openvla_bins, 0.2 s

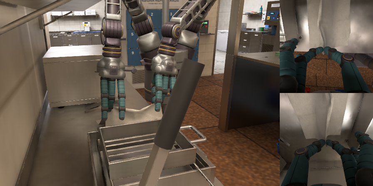R -147 61 1064, -9 97 24, 29 25 -92, 0, tips 0 -19 233, 37 124 232, 0 8 235, -37 124 232. L 81 35 1145, -20 96 20, -29 -25 92, 0, tips 0 4 230, 37 -125 233, 0 -24 232, -37 -124 233. Camera 525, -1 -95 -32

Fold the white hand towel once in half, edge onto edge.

133 115 102 128 128 128 0 128 128 128 128 128 128 128 128 128 128 128 128 134 115 103 128 128 128 0 128 126 127 128 128 128 128 132 127 128 128 128
